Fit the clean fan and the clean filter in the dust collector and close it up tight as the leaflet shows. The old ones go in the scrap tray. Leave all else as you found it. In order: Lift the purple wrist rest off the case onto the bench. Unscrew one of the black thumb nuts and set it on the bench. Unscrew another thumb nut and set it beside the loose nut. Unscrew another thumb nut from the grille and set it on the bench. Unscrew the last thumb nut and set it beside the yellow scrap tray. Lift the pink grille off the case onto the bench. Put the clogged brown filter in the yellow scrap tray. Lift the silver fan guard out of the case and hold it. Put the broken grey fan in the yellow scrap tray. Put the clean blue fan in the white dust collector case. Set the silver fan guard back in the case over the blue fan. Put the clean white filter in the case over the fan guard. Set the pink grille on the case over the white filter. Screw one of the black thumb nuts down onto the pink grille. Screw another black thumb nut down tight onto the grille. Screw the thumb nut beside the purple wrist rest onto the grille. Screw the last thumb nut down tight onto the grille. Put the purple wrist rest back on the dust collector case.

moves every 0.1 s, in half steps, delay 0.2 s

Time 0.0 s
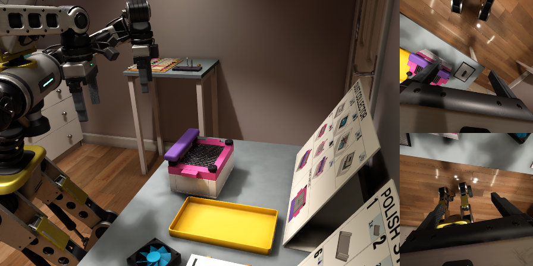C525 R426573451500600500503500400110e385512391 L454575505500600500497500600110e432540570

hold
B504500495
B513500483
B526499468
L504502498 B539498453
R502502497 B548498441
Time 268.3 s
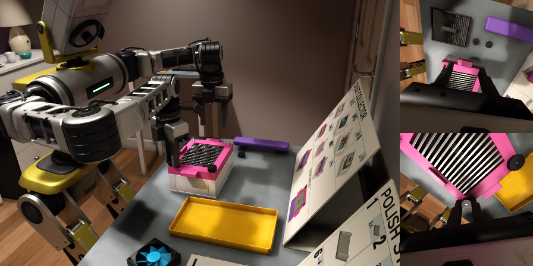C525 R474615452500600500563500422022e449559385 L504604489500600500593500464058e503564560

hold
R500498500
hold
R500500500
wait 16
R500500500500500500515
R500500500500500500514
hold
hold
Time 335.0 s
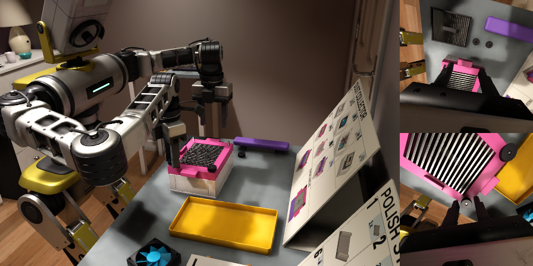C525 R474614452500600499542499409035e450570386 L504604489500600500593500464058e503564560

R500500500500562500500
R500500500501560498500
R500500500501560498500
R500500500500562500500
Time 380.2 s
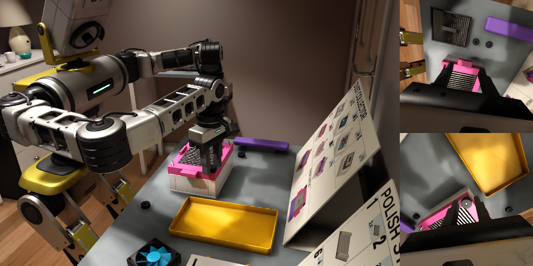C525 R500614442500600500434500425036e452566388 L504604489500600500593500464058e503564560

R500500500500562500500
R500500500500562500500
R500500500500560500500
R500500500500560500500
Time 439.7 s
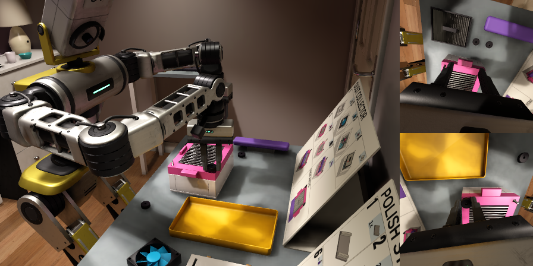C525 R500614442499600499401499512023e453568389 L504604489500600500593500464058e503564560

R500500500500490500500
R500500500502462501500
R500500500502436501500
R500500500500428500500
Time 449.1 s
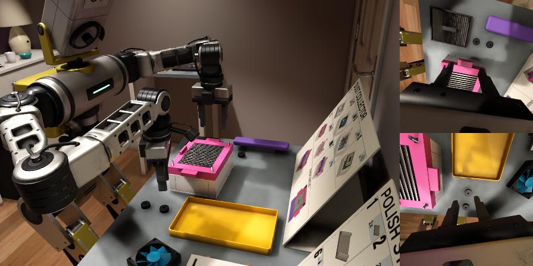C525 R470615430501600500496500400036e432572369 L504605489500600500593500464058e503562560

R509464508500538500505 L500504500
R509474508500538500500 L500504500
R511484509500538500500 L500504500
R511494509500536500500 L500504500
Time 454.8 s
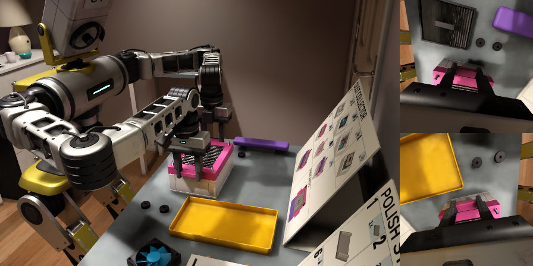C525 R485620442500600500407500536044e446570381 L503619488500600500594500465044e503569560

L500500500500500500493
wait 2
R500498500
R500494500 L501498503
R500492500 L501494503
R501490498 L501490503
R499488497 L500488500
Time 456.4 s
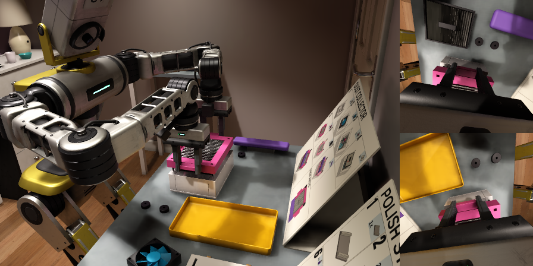C525 R485614442500600500407500536043e447567382 L503614488500600500594500465043e503567560

R500488496 L502490501
R499486497 L503488502
R499486497 L502488504
R499488497 L501488503
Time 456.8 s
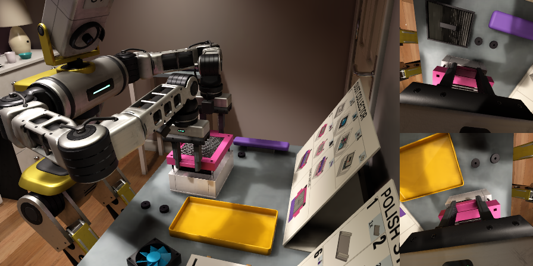C525 R485612442500600499407500536043e447566382 L503612488500600500594500465043e503566560

R501488498 L501488503
R499490497 L502490504
R498492499 L501492503
hold
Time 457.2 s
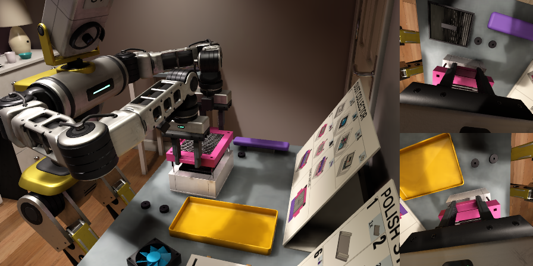C525 R485609442500600500407500536043e447565382 L503609488500600500594500465043e503565560

R499498497 L501498503
hold
hold
R499492497 L501492503
R501484498 L503484502
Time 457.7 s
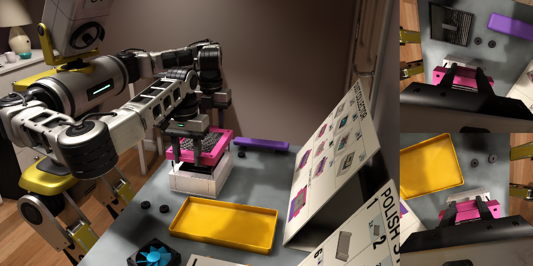C525 R485609442500600500407500536043e447564382 L503608488500600500594500465043e503564560

R509482496 L510482499
R520484493 L519486495
R535492490 L534490492e503488490
R548498488 L549496491
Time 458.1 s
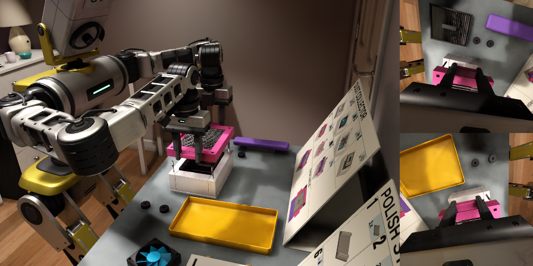C525 R486606442500600500407500536043e447563382 L504605488500600500594500465043e503563559

R552502486 L555500488
R550502485 L556504486
R550500485 L555502488
R551498487 L553502488
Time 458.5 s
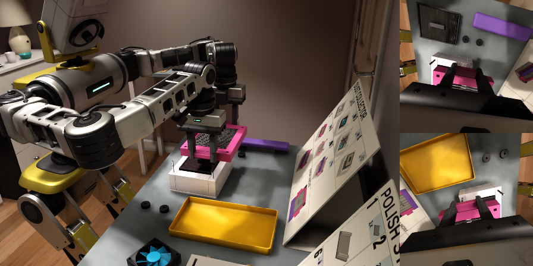C525 R496605439499600500407499536043e449562385 L514605485500600500594501465043e504562556

R554498487 L554500489
R554498487 L555500492
R551498487 L556500490
R549498486 L556500490
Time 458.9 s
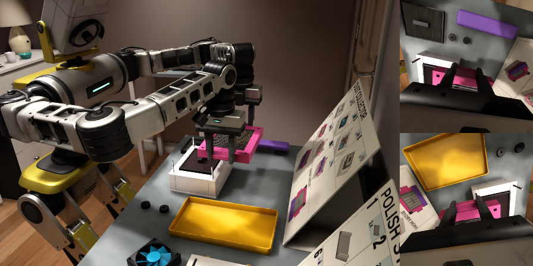C525 R508605436499600500407499536043e453561390 L526605483499600500593501465043e506562551

R553500484 L557500489
R553502484 L554504489
R541514484 L543516492
R528528488 L529530498
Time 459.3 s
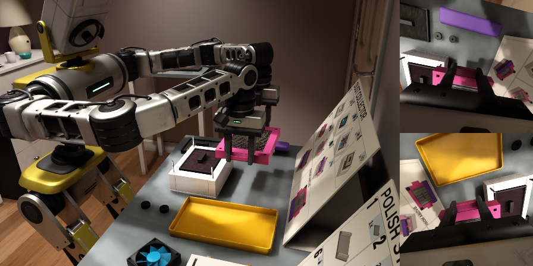C525 R519605434499600500407499536043e457560397 L537605480499600500593501464043e507562545

R514542492 L515544502
R505550496 L506552501
R502552497 L502556504
R500552496 L502556504
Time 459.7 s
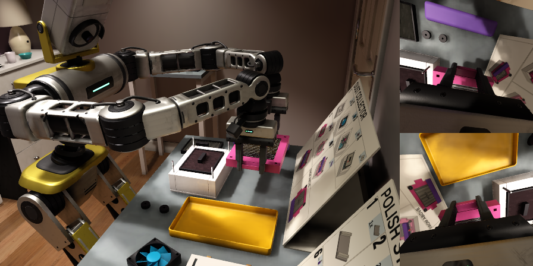C525 R524612432499600500407500536043e460562401 L542612478499600499594500465043e507564541

R500554500 L501558503
R499554502 L501556503
R497548501 L501550503
R498536499 L501540503
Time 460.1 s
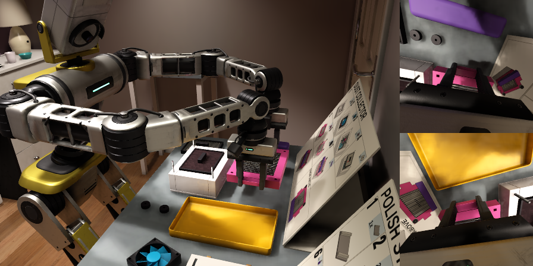C525 R524624432499600500407500536043e460568401 L542624478499600499593500465043e507569542

R499526497 L501530503
R499518497 L500522504
R499508497 L500512504
hold
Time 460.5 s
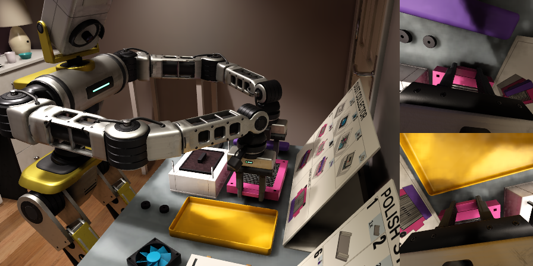C525 R524631432499600499407500536043e459573401 L542631478500600499593500464043e507573542

R499498497
L501502503
hold
R499500497
R499502497 L502502504
R499502497 L501504503
R499502497 L501506503
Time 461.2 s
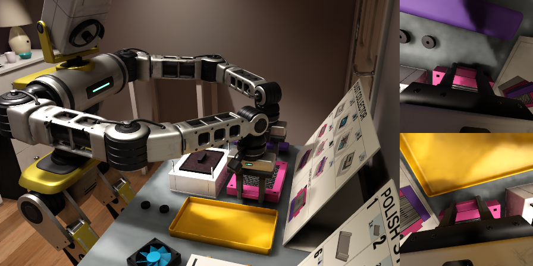C525 R524632432500600499407500536043e459573401 L542632478500600499594500465043e507574542

R499504497 L501506503
R499506497 L501508503
R499506497 L501508503
R500506496 L501508503
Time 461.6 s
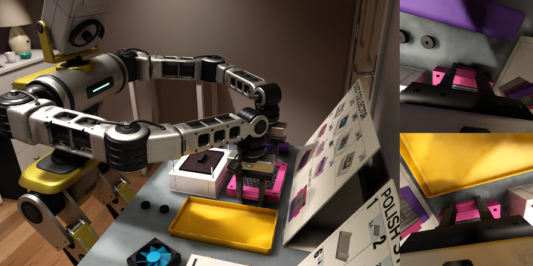C525 R524633432500600500407500536043e459574401 L542633478500600499593500465043e507574541

R499506497 L501508503
R499506497 L501508503
R500498500 L500500500500500500500
R501498498
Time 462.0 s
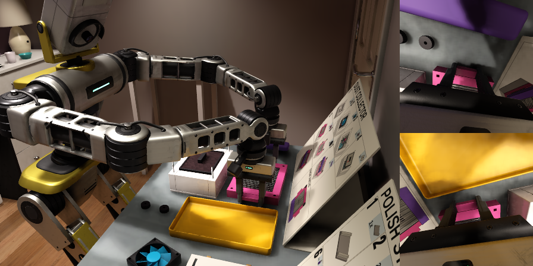C525 R524635432500600500407500536043e459575401 L542634478500600500594500465043e507575541

hold
L499500502
hold
hold
R499500497500500500514 L501500503500500500515
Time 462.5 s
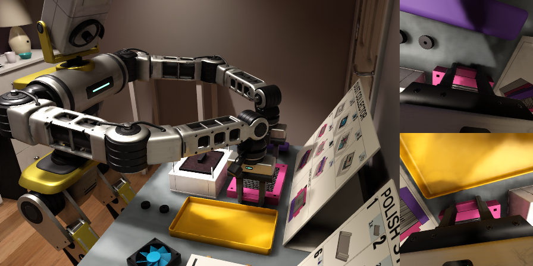C525 R524635432500600500407500536043e459574402 L542634478500600500594500465043e507575541

R499500497500500500512 L501500503501500498512
hold
hold
hold
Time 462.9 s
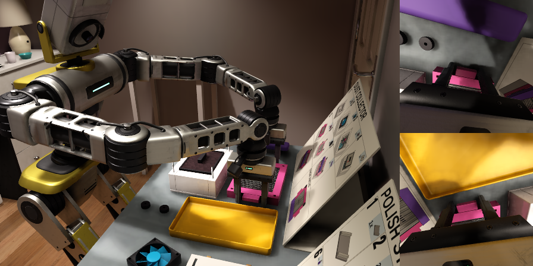C525 R524635431500600500407500536055e459574401 L542634479500600500594500465055e507575542

hold
R500492500 L500488500
R500482500 L500476500
R501472503 L500462500
R501462503 L500452500
R501448503 L499440502
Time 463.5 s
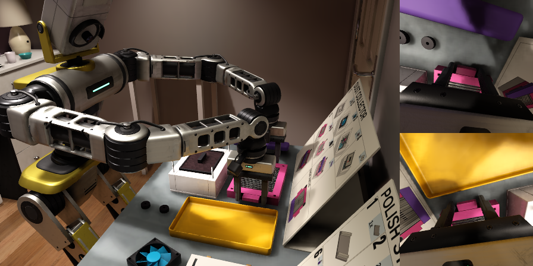C525 R524633432500600500407500536055e459574401 L542633479500600500594500465055e507574542

R502440501 L498432508499504502500
R500436500 L499436518502516501500
R499436502500500500496 L501442531502528501500
R497438501 L500448537500536500500
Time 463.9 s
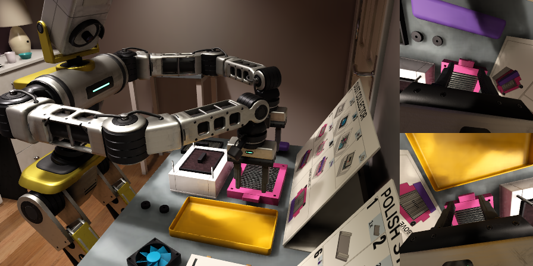C525 R524622432500600500407500536055e459568401 L542619479500600500593500464055e507568543

R494442503500500500496 L495454541500538500500
R488454509 L493464537500538500500
R480470519500500500495 L489474531500538500500
R473482531 L485486526500538500500
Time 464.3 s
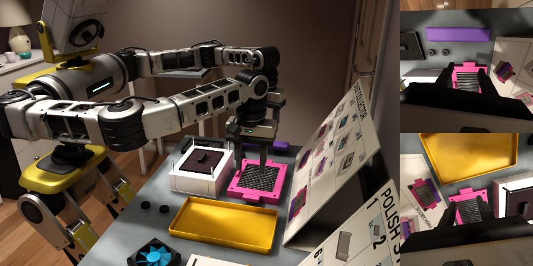C525 R524609432500600500407500536047e459562401 L542608487500600500581500442055e506563549

R467490539500500500495 L483494522500536500500
R462496543 L481498521502536501500
R458498545502500501496 L478498522502538501500
R456498544 L478498522500538500500
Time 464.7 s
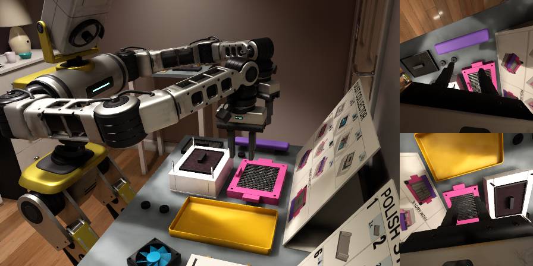C525 R518604439500600500407500536037e458559399 L539604493501600500562499421055e505562556

R455496543499500502495 L479498525500536500500
R456496544 L480500523500536500500
R458496545500500500500 L479502520500538500500
R459498544 L479500520499538502500
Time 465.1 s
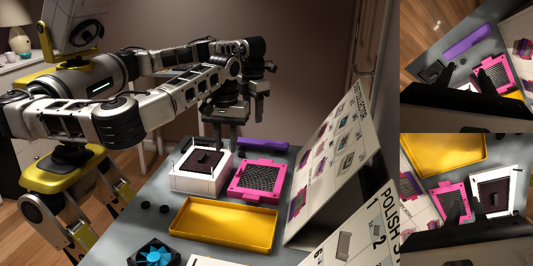C525 R509603448500600500407500536028e458559398 L534603498501600500537500407055e503563562

R462498543 L478496522501538503500
R465504542 L478496522502538501500
R468512537 L481496521500536500500
R475524527 L483496522500536500500
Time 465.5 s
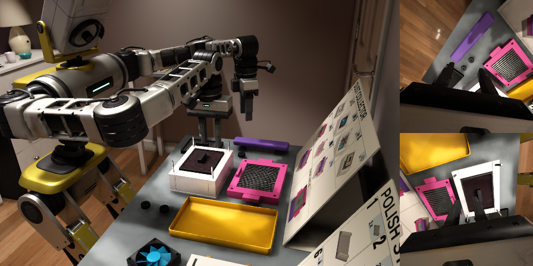C525 R500603458500600500407500536028e459559400 L529603503500600500509500400055e500563567

R483534518 L481496521500536500500
R492540509 L482498520500532500500
R499538502 L484498516500526500500
R500530500 L490500510500520500500
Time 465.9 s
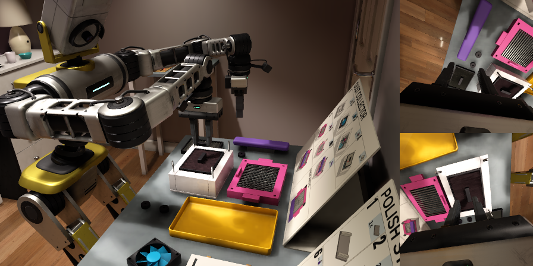C525 R494607464500600500407500536028e460561402 L525602508500600500481500402055e497563572

R500522500 L493500508500514500500
L495500504500508500500
R500504500 L499500502
hold
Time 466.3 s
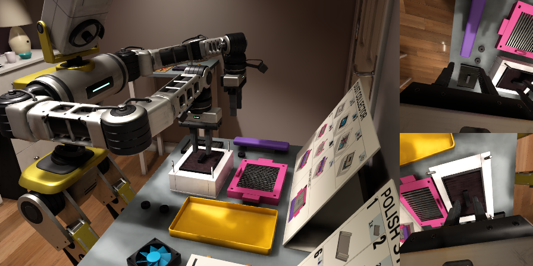C525 R494614465500600500407500536028e460565402 L523602510501600500465500406055e496564576

hold
R500500500500500500503
R500502500
R499506502500500500495
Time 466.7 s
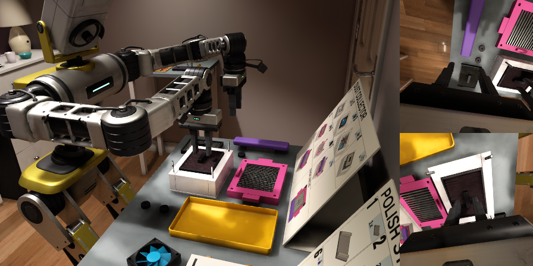C525 R494615465500600500407500536029e460565402 L523602511501600500464500407055e495564576

R499508502
R499510502
R498510499
R498510499
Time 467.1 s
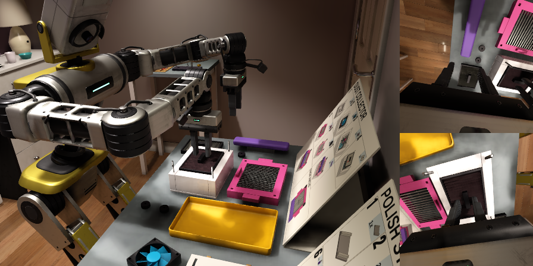C525 R494616465500600500407500536026e460566402 L523602511501600500464500407055e495564576

R500512500
R499512502500500500503
R499512502
R498508499500500500495
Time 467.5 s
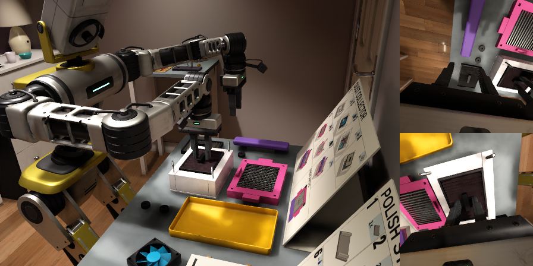C525 R494618465500600500407500536026e460567401 L523602511501600500464500407055e495564576

R498506499
hold
R500500500
hold
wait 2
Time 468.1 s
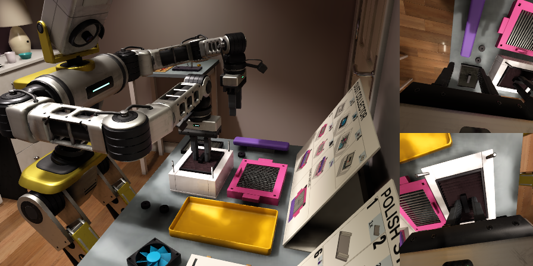C525 R494620465500600500407500536024e460568401 L523602511501600500464500407055e495564576

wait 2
R500500500500500500494
hold
R500500500500500500494
hold
R500500500500500500496
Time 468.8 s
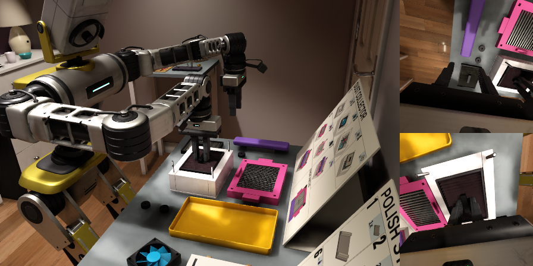C525 R494619465500600500407500536012e460568401 L523602511501600500464500407055e495564576

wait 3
R500500500500500500497
R500498500500500500497
R500494500500500500497
R500490500500500500497
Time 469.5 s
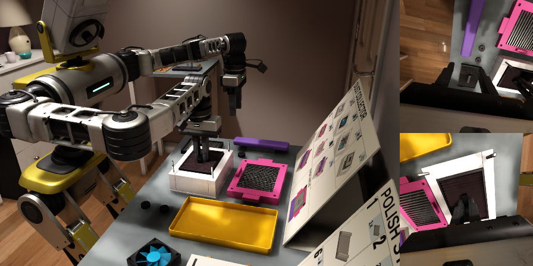C525 R494619465500600500407500536011e460568401 L523602511501600500464500407055e495564576

R500488500500500500497
R500488500500500500497
R500486500500500500497
R502488501500500500497
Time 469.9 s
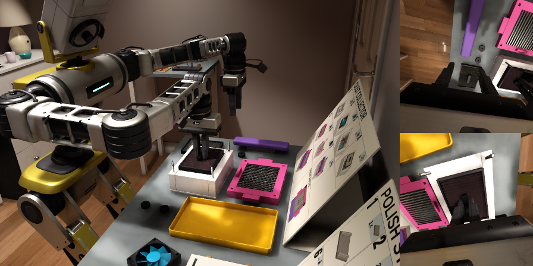C525 R494617465500600500407500536011e460567401 L523602511501600500464500407055e495564576

R502490501500500500497
R503490499500500500497
R501488498500500500497
R500488500500500500497
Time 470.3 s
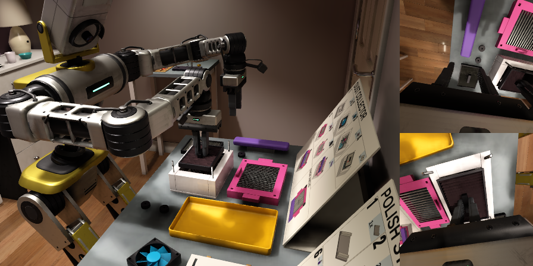C525 R494615465500600500407500536011e460566402 L523602511501600500464500407055e495564576

R497488501500500500497
R497492501500500500497
R498496499500500500497
R500498500500500500497
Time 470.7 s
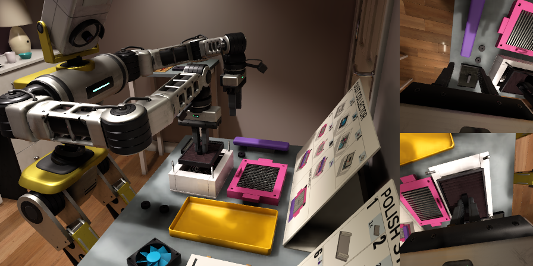C525 R494612465500600500407500536011e460564402 L523602511501600500464500407055e495564576

R500498500500500500497
R500500500500500500497
R500500500500500500497
R500494500500500500497
R500484500500500500497
R500470500500500500504
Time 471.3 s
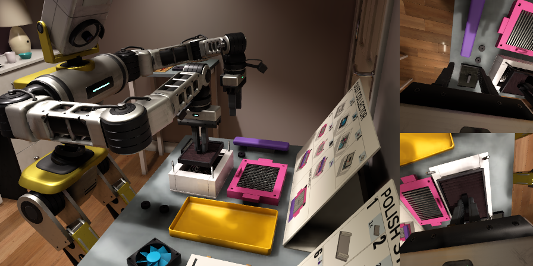C525 R494612465500600500407500536011e460564402 L523602511501600500464500407055e495564576

R500460500
R500458491500496500500
R502464480500486500500
R505474471500476500500
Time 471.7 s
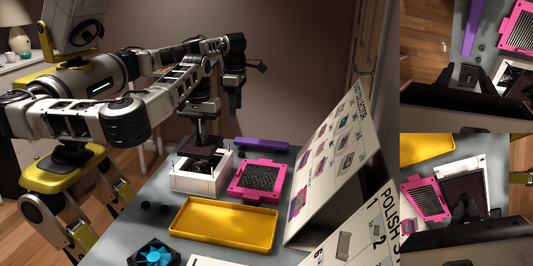C525 R494605465500600500406500535011e460561402 L523602511501600500464500407055e495564576

R507488463500468500500
R508496458500466500500
R506502457500466500500
R506502457500464500500
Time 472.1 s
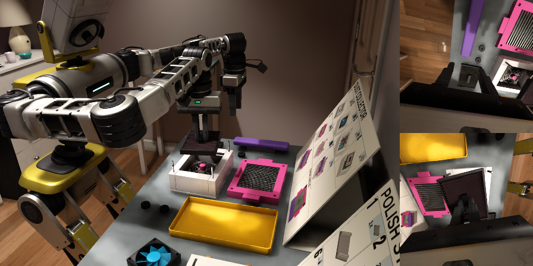C525 R495601458500600500401500516011e458559398 L523602511501600500464500407055e495564576

R507498456500464500500
R507496456499466502500
R507498456499466502500
R508500458500464500500
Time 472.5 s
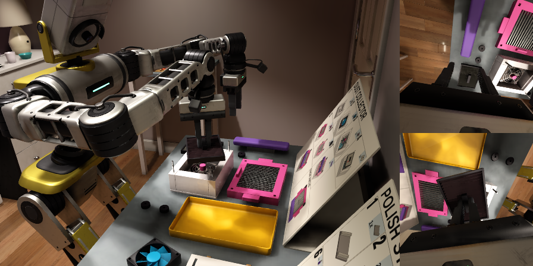C525 R496600448500600500401500490011e454560392 L523602511501600500464500407055e495564576

R508502461500464500500
R508502458500464500500
R505504455500466500500
R505504455500466500500
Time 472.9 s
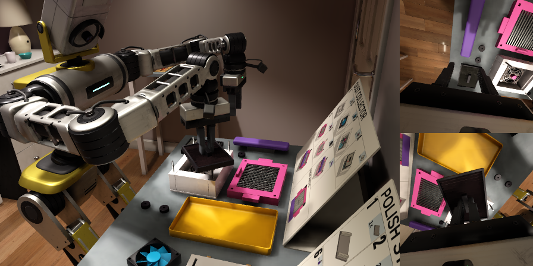C525 R498601439499600500407500463011e451560387 L523602511501600500464500407055e495564576

R507502456498464499500
R513506457498464499500
R522514457500464500500
R532522456500464500500
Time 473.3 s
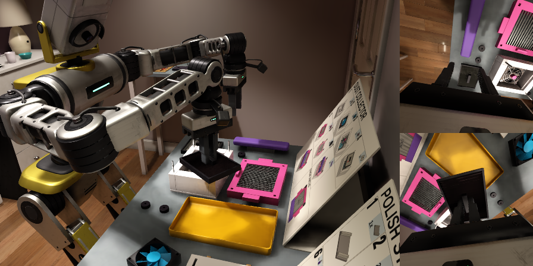C525 R499601429500600500420500440011e447561382 L523602511501600500464500407055e495564576

R535528458500464500500
R536530456500466500500
R536528456500466500500
R536526456498464499500
